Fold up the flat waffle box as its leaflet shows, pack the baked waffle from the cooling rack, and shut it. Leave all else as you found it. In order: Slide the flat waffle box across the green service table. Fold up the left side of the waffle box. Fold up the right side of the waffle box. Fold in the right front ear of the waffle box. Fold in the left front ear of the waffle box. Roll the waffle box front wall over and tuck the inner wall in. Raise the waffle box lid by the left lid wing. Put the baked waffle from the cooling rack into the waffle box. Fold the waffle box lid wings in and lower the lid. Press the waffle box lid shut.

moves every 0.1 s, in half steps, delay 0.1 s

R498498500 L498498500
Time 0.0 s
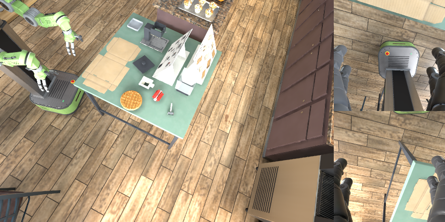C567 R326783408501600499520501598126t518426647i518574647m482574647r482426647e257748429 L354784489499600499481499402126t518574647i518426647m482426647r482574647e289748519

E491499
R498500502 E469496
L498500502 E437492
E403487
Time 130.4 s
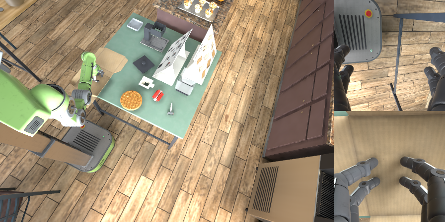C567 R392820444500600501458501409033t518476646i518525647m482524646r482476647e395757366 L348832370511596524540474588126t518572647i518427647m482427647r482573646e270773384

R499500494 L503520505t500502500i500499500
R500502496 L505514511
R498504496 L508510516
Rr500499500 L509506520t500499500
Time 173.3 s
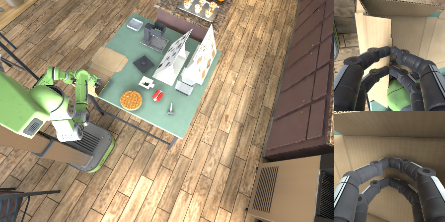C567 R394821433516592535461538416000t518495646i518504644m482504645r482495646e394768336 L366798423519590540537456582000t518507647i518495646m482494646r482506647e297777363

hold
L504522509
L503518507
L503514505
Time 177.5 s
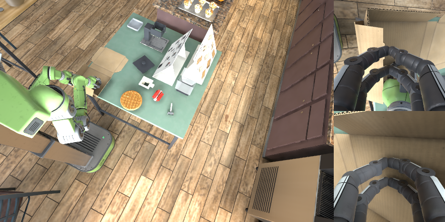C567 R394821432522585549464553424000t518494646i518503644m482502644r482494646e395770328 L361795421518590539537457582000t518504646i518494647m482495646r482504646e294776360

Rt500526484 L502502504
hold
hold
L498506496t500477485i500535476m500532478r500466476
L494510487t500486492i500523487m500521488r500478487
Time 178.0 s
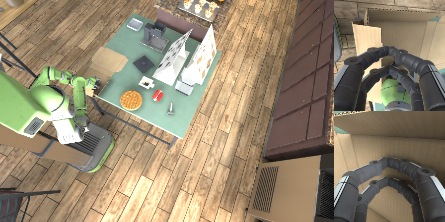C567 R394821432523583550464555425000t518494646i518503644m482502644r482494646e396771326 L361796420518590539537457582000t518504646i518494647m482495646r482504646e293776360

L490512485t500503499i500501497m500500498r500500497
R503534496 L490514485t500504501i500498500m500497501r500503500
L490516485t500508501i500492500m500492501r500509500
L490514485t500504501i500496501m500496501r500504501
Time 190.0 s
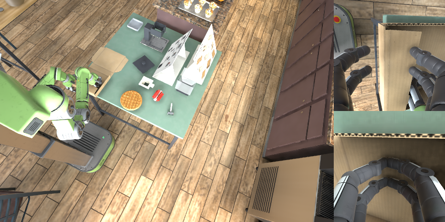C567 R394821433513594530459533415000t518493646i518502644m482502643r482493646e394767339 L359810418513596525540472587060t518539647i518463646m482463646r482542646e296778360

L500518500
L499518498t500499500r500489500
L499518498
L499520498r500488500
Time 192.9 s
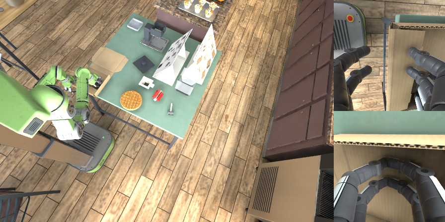C567 R394821433513594530459533415000t518493646i518502644m482502643r482493646e394767339 L358810415509598515540483590056t518535646i518463646m482463646r482536646e298777361

L501526506r500476497
L501526506t500501500
L501526506t500502500r500481498
L501526506t500503500r500484499
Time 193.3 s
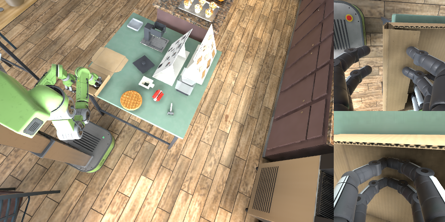C567 R394821433513594530459533415000t518493646i518502644m482502643r482493646e394767339 L359810417509599515540483590055t519534646i518463646m482463646r482530645e299777362

L500526504t500503500r500488500
L500526504r500491501
L500526504t500502500r500495503
L500526504r500499504
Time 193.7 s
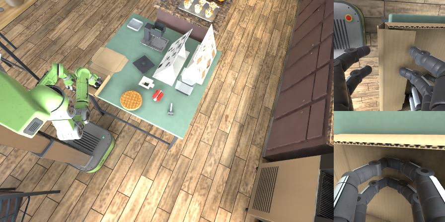C567 R394821433513594530459533415000t518493646i518502644m482502643r482493646e394767339 L359811418509599514541484590058t519537646i518463646m482463646r482524643e301777363

L500528504r500503505
L499530503r500507506
L499532503r500511506
Lr500515507
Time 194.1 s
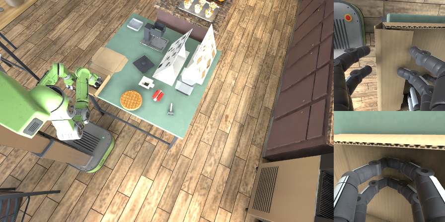C567 R394821433513594530459533415000t518493646i518502644m482502643r482493646e394767339 L360811419509599514541484590059t519538646i518463646m482463646r482521643e302777364

Lr500519507
Lr500523507
Lr500527507
Lt500498500i500502500m500502500r500528507
L498530501498500505500r500529507
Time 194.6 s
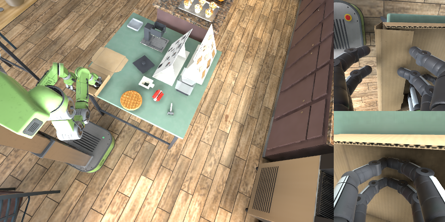C567 R394821433513594531460533415000t518493646i518502644m482502643r482493646e394767340 L360811419509599514541484590059t519538646i518463646m482463646r482522643e302777364

L497528499504500503500t500498500r500519506
L497526499505500502500t500498500i500503500m500503500r500509504
L498526501505500502500t500492499i500512498m500512498r500495501
L499524503507500501500t500483496i500524494m500524494r500482496
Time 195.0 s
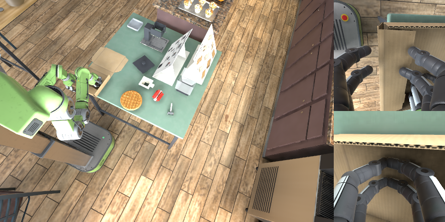C567 R394821433513594530459533415000t518493646i518502644m482502643r482493646e394768340 L359811418512598519541478589054t519535646i518465646m482465646r482525643e298778361

L498522501507500501500t500481495i500527492m500527492r500476494
L500522500509500500500t500477492i500531488m500531488r500465487
L501522502509500500500i500530488m500530488r500463486
L503520505506500499500t500487496i500528489m500528489r500465487
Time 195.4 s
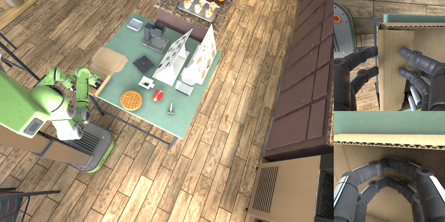C567 R394821433513594530459533415000t518493646i518502644m482502643r482493646e394767339 L359811418514595527540470587026t519520643i518477644m482477644r482523643e294778359

L504522509504500500500t500497500i500520493m500520493r500474492
L504522509501500502500t500505503i500512496m500512496r500484496
Lt500509504i500506499m500507499r500490499
Lt500512504i500502500m500502500r500494500
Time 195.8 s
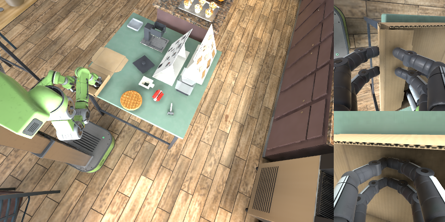C567 R394821433513594531460533415000t518493646i518502644m482502643r482493646e394767340 L359811418517593533538463585018t519512641i518478644m482478644r482517643e290778357

Lt500511503i500501500m500501500r500496501
L505524511t500506502i500501501m500501501r500499502
L504524513t500501502i500497502m500496502r500507505
L504524513t500497500i500506499m500506499r500500503
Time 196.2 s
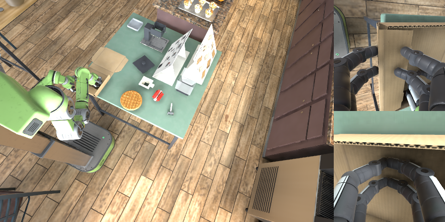C567 R394821433513594530459533415000t518493646i518502644m482502643r482493646e394767340 L360811418517593532538464585034t519525645i518475645m482474645r482515641e291778357

L505526515t500488497i500519495m500519495r500491500
L505526515t500482493i500531488m500531488r500482495
L506526517t500479490i500539482m500539482r500475490
L508528521t500480491
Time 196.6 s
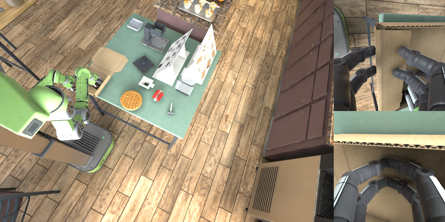C567 R394821433513594531460533415000t518493646i518502644m482501643r482493646e394767340 L360811419517593532538464585031t519520644i518473646m482473646r482513640e292778357

L510530522t500483493m500539483
L510532522t500487495r500476491
L509532520
hold
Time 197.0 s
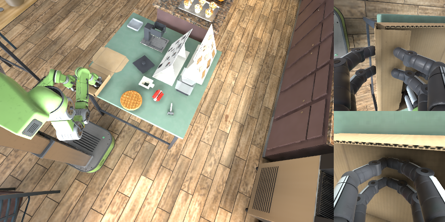C567 R394821433513594531460533415000t518493646i518502644m482501643r482492646e394767340 L360811420517593532539464585024t519513641i518473646m482472646r482511639e293778358

hold
L507530514495500504500t500490497i500536485m500536485r500481494
L505528511492500506500t500500501i500522493m500523493r500494501
L503526505489500505500t500512505i500504500m500505500r500511507
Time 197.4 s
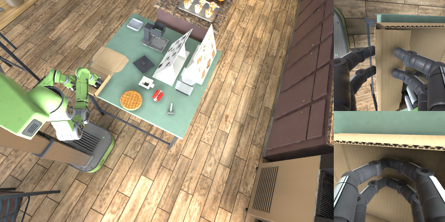C567 R394821433513594531459533415000t518493646i518502644m482501643r482492646e394768340 L360811420516594531539465585024t519513641i518473646m482473646r482511639e294778359

L500524500489500505500t500515506i500499501m500499501r500517508
L499522498488500508500t499522506i500493501m500494501r500525508
L498522496488500508500t499517505i500497500m500498500r500523508
L500520496488500508500t499514501i500493500m500494500r500531508
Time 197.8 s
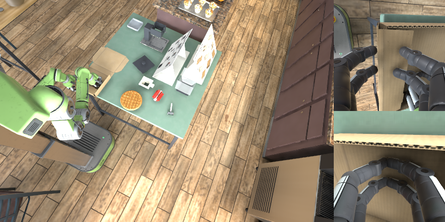C567 R394821433513594530459533415000t518493646i518502644m482501643r482492646e394767340 L360811419514595527540469586038t519526646i518472647m482472647r482515640e295778359

L499520498488498508500t500501500i500498500m500498500r500530508
L500518500490498507500t500503499i500493500m500493500r500535506
L501518502490500507500r500529502
Lr500512500
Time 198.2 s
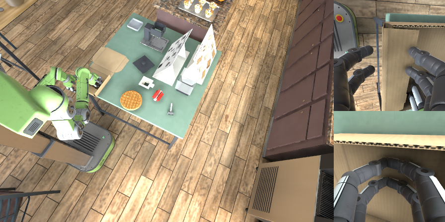C567 R394821433513594530459533415000t518493646i518502644m482501643r482492646e394768340 L360812418512597522540475588055t518537647i518467647m482467647r482543648e296778360

Lr500490499
Lt500500501r500483500
Lr500484499
Lt501500501
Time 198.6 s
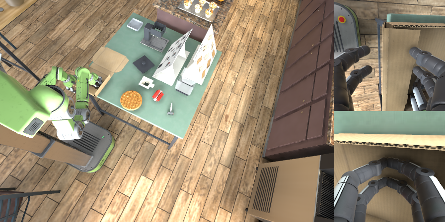C567 R394821433513594530459533415000t518493646i518502644m482501643r482492646e394767339 L359812418510597521541476588060t518538646i518462647m482463647r482544647e297778361

Lt500495500i500507499m500507499r500496499
R503536492494500501500 Lt500489498i500516497m500516497r500488498
R500536491499500498500 Lt500488498i500518496m500518496r500485498
R500536491503500496500 L498514501t500492499i500509498m500508498r500491499
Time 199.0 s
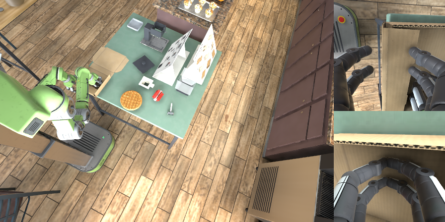C567 R394821433513594531459533415000t518493646i518502644m482501643r482492646e394767339 L360812418510597522541476588053t518537646i518468646m482469646r482541647e297778361

R502536490505500496500 Lt500496500i500498501m500498501r500496500
R501534488506500495500 Lt500498501i500493502m500493502r500499500
R500534491506500495500 Lt500499501i500492502m500492502r500501500
R500532491505500496500 L496514497t500499501i500493501m500494501r500501500
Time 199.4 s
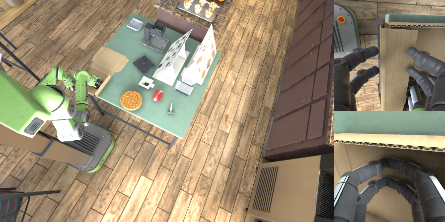C567 R394821433517591538461541418000t518493647i518501643m482501643r482492646e395769335 L360812418510597521541476588045t518535645i518474645m482474645r482540647e297778361

R502532490505500496500i500471480 L496514495t500499501i500495501m500495501r500502500
R502530490504500498500m500471480 L496512495t500499500i500496500
R502530490504500498500 L496512495i500497500m500497500r500501500
R502530490504500498500 L496512495t501498500
